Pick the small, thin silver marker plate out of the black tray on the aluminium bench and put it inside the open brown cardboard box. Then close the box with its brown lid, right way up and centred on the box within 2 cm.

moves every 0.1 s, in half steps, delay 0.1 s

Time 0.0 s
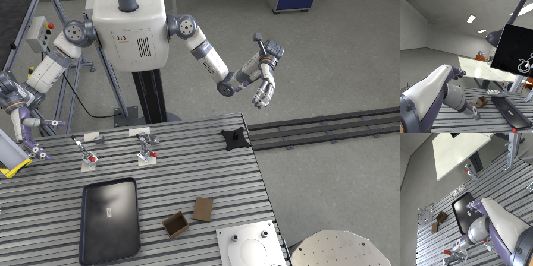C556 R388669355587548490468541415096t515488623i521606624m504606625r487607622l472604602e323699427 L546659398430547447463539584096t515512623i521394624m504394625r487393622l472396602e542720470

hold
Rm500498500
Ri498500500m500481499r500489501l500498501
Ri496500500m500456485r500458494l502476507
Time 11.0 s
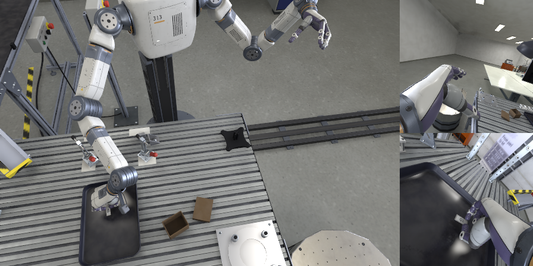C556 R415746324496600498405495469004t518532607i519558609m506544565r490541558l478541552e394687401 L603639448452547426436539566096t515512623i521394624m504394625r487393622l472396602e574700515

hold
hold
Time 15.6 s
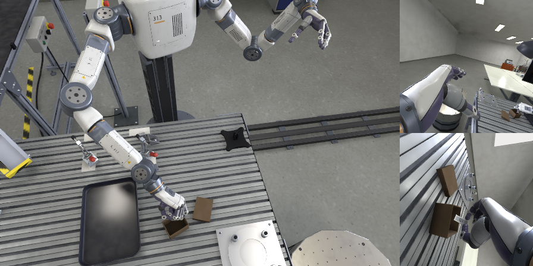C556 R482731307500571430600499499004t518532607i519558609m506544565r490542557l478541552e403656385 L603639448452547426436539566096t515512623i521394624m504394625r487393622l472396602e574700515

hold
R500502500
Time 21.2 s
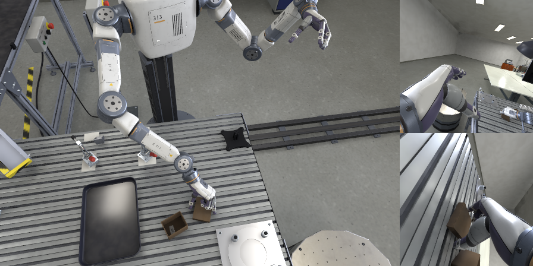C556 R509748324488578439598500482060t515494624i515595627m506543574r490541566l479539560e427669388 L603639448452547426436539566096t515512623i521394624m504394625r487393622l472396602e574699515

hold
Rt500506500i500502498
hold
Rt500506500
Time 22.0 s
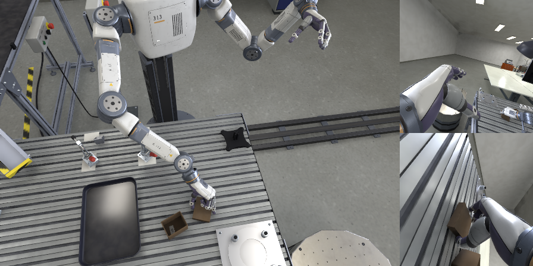C556 R509748324488578439598500482048t516505622i515593627m506543574r490541566l479539560e427669388 L603639448452547426436539566096t515512623i521394624m504394625r487393622l472396602e574699515

Rt500504503i500502500
Rt500507506i500492501m500500497r500500497l500500497
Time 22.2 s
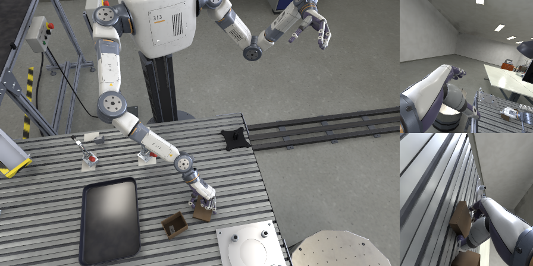C556 R509748324489578439598500482048t516508618i515597626m506543574r490541566l479539560e427669388 L603639448452547426436539566096t515512623i521394624m504394625r487393622l472396602e574699515

Rt500515500i500482502l501500497
Rt501515496m500500497r500500497
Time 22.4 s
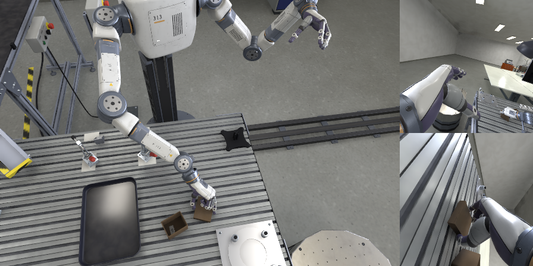C556 R509748324489578439598500482043t515510623i515592627m506543572r490541564l478539558e427669388 L603639448452547426436539566096t515512623i521394624m504394625r487393622l472396602e574699515

Rm500500497r500500497l501501498
Rt501511497m500500497l501500498
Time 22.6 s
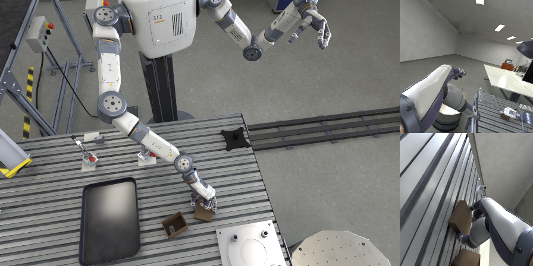C556 R509748324488578439598500482040t516513622i515593627m506543570r490541562l479539557e427669388 L603639448452547426436539566096t515512623i521394624m504394625r487393622l472396602e574699515

Rt500509497m500500497r500500497l500500498
Rt499508497m500500497l500500498
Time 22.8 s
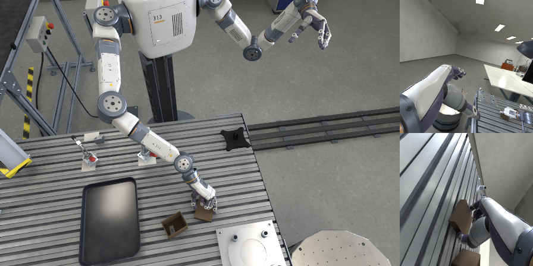C556 R509748324488578439598500482039t517515622i515595626m506543568r490541561l479540555e427669388 L603639448452547426436539566096t515512623i521394624m504394625r487393622l472396602e574699515

Ri501485502m500500497r500501497l500500498
hold
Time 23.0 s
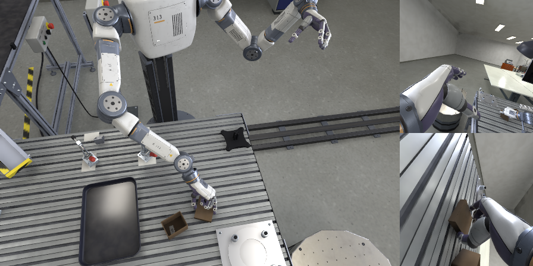C556 R509748324488578439598500482039t516515622i515595626m506543566r490540559l479540554e427669388 L603639448452547426436539566096t515512623i521394624m504394625r487393622l472396602e574699515

Ri501483502m500501498l500501498
R500486500t499507498i501482502m500501498r499501498
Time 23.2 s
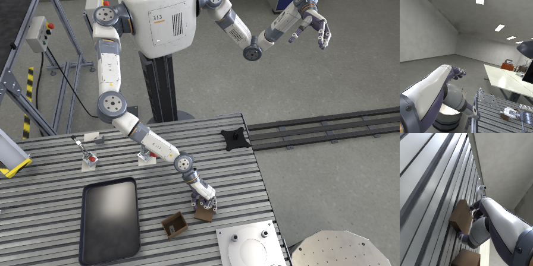C556 R509748324488578439598500482039t516515622i515596626m506543565r490541558l479540553e427669388 L603639448452547426436539566096t515512623i521394624m504394625r487393622l472396602e574699515

R497460500e486466486
R491432492503506500500
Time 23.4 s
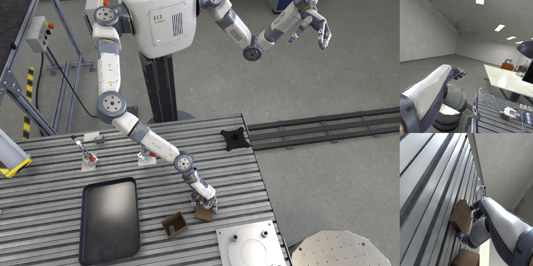C556 R509747324488578439598500482040t516515622i515595627m506544563r490542556l478541552e427669388 L603639448452547426436539566096t515512623i521394624m504394625r487393622l472396602e574699515

R480414483504516501500m500501499r500501499l500501499
R468416476507528501500
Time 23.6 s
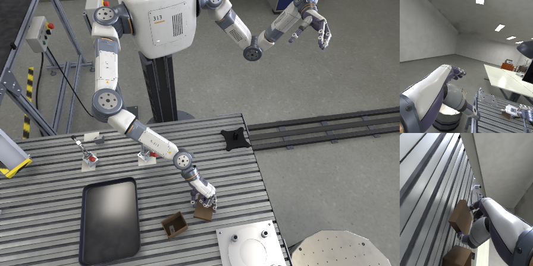C556 R508739323487579440598500480040t516515622i515595627m506544563r490542556l478541551e425664386 L603639448452547426436539566096t515512623i521394624m504394625r487393622l472396602e574700515

R459426468509534502500
R453446465510538503500
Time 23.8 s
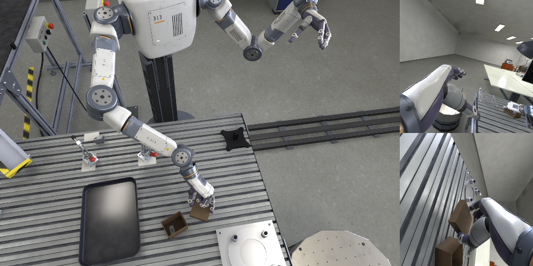C556 R504731321481580443595501470040t515515622i515595627m506545562r490543555l478542551e422659385 L603639448452547426436539566096t515512623i521394624m504394625r487393622l472396602e574700515

R447462463510538503500
R446476462510538503500
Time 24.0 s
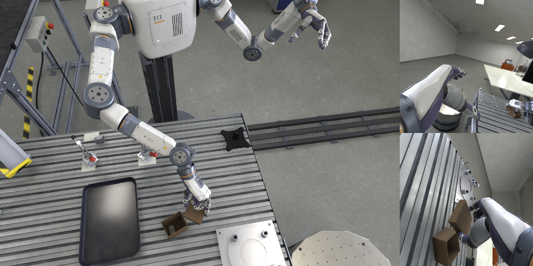C556 R499726317473582449591504458040t515515622i515595627m506545562r490543555l478542551e421655384 L603639448452547426436539566096t515512623i521394624m504394625r487393622l472396602e574700515

R442484461510540503500e507486498
R445494463510540503500e513490500
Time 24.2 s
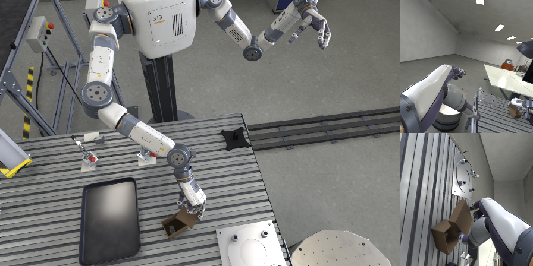C556 R494724314466583456585506447040t515515622i515595627m506545562r490543555l478542551e421654383 L603639448452547426436539566096t515512623i521394624m504394625r487393622l472396602e574700515

R450502466507538504500
R458512469507536504500
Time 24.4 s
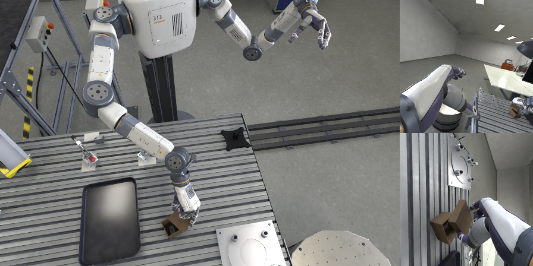C556 R488724311460584464577509436040t515515622i515595627m506545562r490543555l478542551e422653383 L603639448452547426436539566096t515512623i521394624m504394625r487393622l472396602e574699515

R464516472507536504500
R474518478507530504500
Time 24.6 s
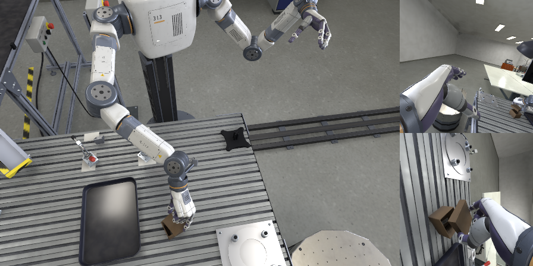C556 R484725308455584471568511428040t515515622i515595627m506545562r490543555l478542551e425653384 L603639448452547426436539566096t515512623i521394624m504394625r487393622l472396602e574700515

R483520486506522502500
R492518494503514500500
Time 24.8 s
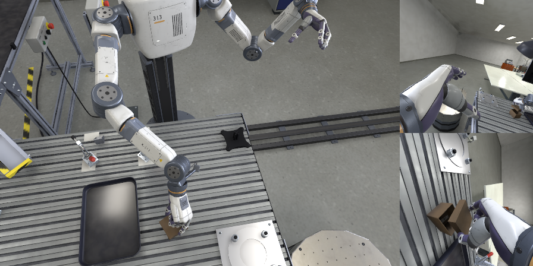C556 R481727306451585478560514422040t515515622i515595627m506545562r490543555l478542551e429655384 L603639448452547426436539566096t515512623i521394624m504394625r487393622l472396602e574700515

hold
R501502498500502500500
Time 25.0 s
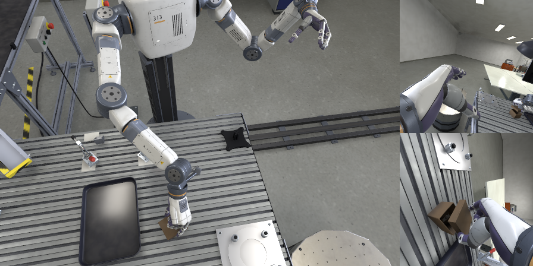C556 R481728306451585481557515419040t515515622i515595627m506545562r490543555l478542551e431656385 L603640448452547426436539566096t515512623i521394624m504394625r487393622l472396602e574700515

hold
hold
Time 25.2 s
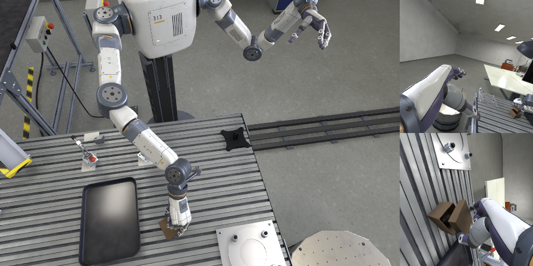C556 R481728306451585481557515419040t515515622i515595627m506545562r490543555l478542551e432657385 L603639448452547426436539566096t515512623i521394624m504394625r487393622l472396602e574699515

R496502502500504497500
R493506502501506496500
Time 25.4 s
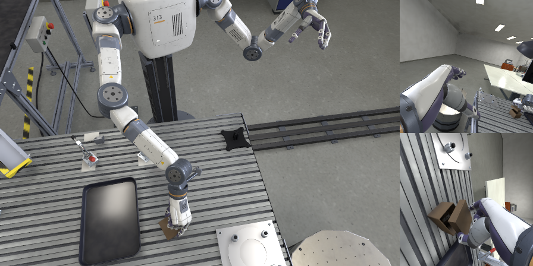C556 R481729306451585481557515419040t515515622i515595627m506545562r490543555l478542551e432657385 L603639448452547426436539566096t515512623i521394624m504394625r487393622l472396602e574699515

R492512501500506497500
R496516502
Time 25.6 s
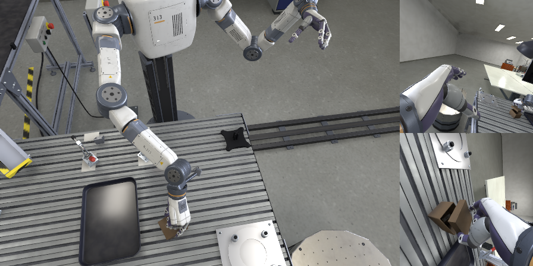C556 R480729306452586482555514418040t515515622i515595627m506545562r490543555l478542551e431657385 L603639448452547426436539566096t515512623i521394624m504394625r487393622l472396602e574699515

R500516503t501508497i500484501
R502512504
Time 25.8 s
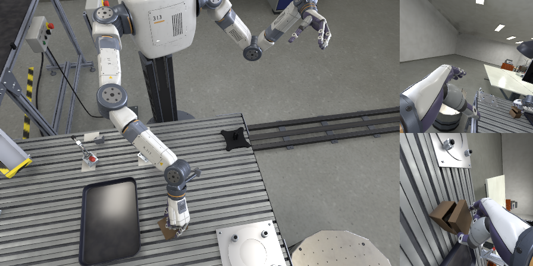C556 R480731306452586483554514417040t515515622i515595627m506545562r490543555l478542551e432658386 L603639448452547426436539566096t515512623i521394624m504394625r487393622l472396602e574699515

R503508505
R502506510498500499500
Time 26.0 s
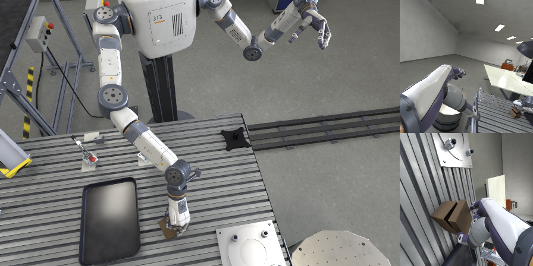C556 R480732307451586483554514417040t516515622i515594626m506545562r490543555l478542551e432658386 L603639448452547426436539566096t515512623i521394624m504394625r487393622l472396602e574700515

R501510511490500499500
R501516511480500502500
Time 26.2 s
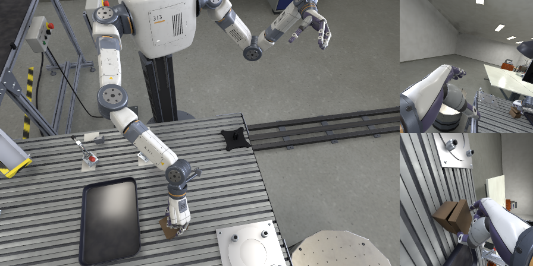C556 R480733308452586482554513417040t517515622i515595626m506545562r490543555l478542551e431659386 L603639448452547426436539566096t515512623i521394624m504394625r487393622l472396602e574699515

R501520508476500503500
R502518507479500503500
